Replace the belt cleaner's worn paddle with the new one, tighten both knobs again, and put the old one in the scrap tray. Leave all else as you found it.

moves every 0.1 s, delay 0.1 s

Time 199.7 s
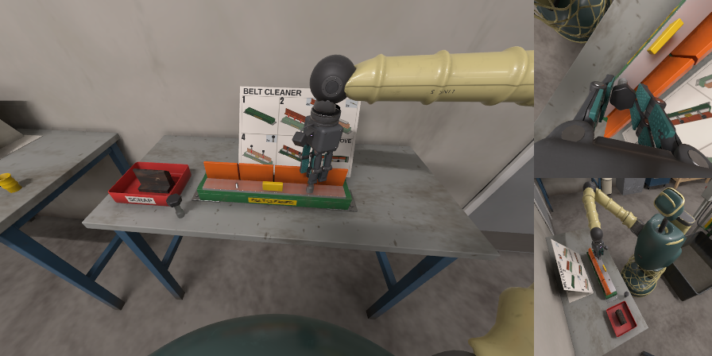C542 R531586353500600500483500598037e645521314

R501500500500548500500
R501500499499546500500
R501500499499536500500
R501500499499527500500
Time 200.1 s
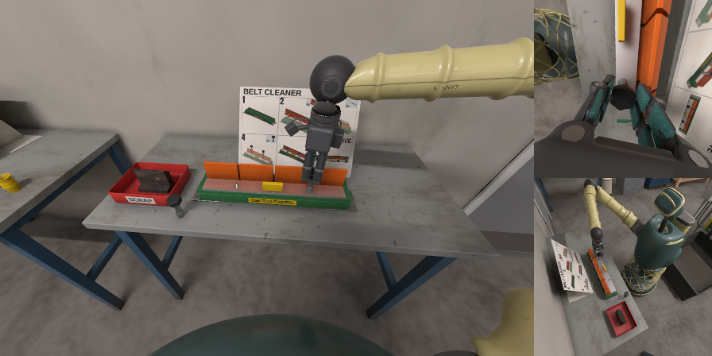C542 R531587354500600500543500590037e644516312

R501500499499531500500e497494495
R501500499499541500500
R501500499499547500500
R501500499499548500500
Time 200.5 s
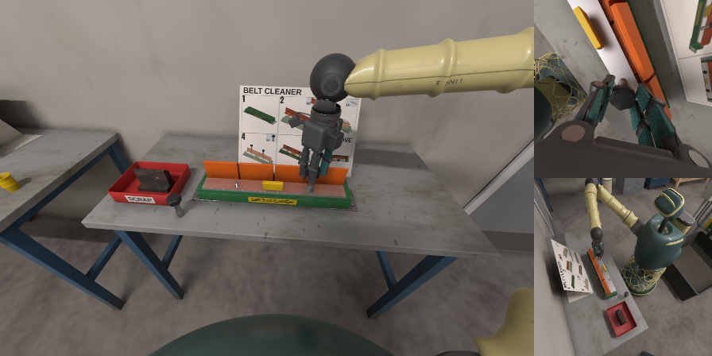C542 R532586353500600500581500559037e643511309

R501500499499547500500e495485492
R501500499499547500500
R501500499499548500500
R501500499500548500500
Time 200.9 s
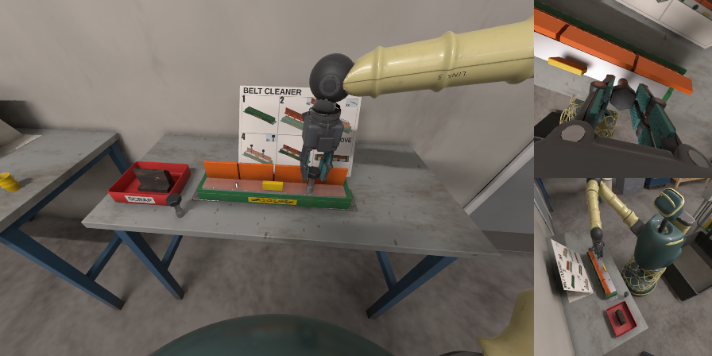C542 R532586353500600500600500493037e639504306

R501500499500547500500e492482490
R501500499500547500500
R501500499500548500500
R500500499500548500500
